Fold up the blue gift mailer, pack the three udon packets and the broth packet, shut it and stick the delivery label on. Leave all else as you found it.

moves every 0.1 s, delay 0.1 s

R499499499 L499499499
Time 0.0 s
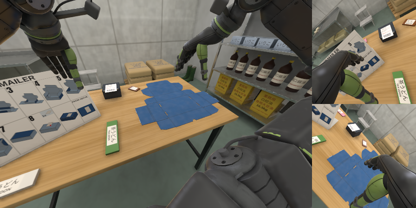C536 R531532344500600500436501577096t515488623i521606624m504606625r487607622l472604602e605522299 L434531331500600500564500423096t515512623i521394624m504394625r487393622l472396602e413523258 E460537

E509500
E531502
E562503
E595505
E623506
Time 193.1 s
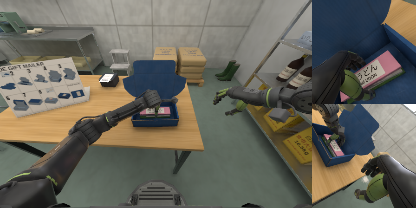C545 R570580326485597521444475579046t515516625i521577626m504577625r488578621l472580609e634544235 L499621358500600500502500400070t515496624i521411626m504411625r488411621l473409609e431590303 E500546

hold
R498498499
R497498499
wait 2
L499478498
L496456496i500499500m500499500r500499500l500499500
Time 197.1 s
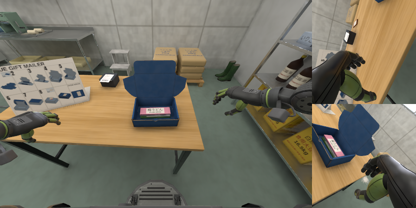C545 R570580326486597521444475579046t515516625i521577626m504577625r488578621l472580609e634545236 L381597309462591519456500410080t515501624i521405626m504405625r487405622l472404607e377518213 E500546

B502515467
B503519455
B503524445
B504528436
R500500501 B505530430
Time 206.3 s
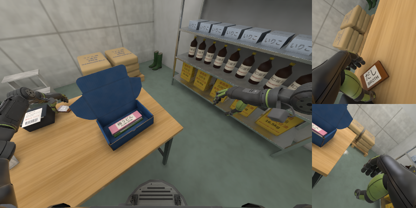C545 R570581326486597521444475579046t515516625i521577626m504577625r488578621l472580609e634545235 L343624369479598505492503400075t515498624i521408625m504408625r488407622l473409609e381575276 E500546

L501514500
L501508499
L500506498
hold
Lt503499500
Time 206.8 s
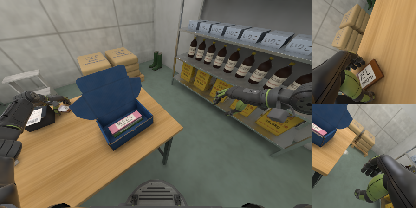C545 R570581326485597521444475579046t515516625i521577626m504577625r488578621l472580609e634545236 L343628369479598505492503400076t513499624i521408625m504408625r488407622l473407608e382576277 E500546

Lr500503500l500502501
L499503499t502493501i500503500m500502500
L499501499t502487501i500506500m500504500r500506500l500505501
Lt502482500i500509500m500505500
L500501499t502480499i500508500m500505500r500504500l500503500
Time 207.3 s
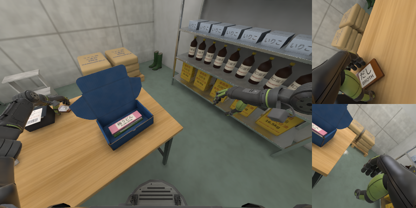C545 R570581326486597521444475579046t515516625i521577626m504577625r488578621l472580609e634545236 L343628369479598504492502400068t514495624i521412625m504410625r488412622l473411609e382576277 E500546

Lt502482499i500508500m500506500r500505500l500504500
Lt502485498i500509499m500508499r500508500l500507500
Lt502486498i500511499m500508499r500508500l500507500
Lt503486498i500511499m500507500r500506500l500505500
Lt503485498i500511499r500504500l500503500
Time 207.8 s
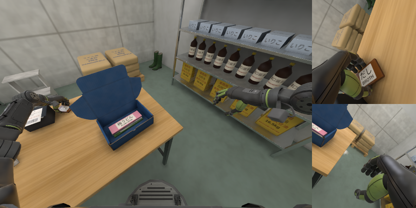C545 R570581326486597521444475579046t515516625i521577626m504577625r488578621l472580609e634545236 L343628369479598505492503400050t513484624i521418625m504418625r488422622l473420609e382576277 E500546

L500501500t503484498l500502500
Ll500502500
hold
L501500500
L502493500
L505481500
L509464497e487487487
L513452492e483482481
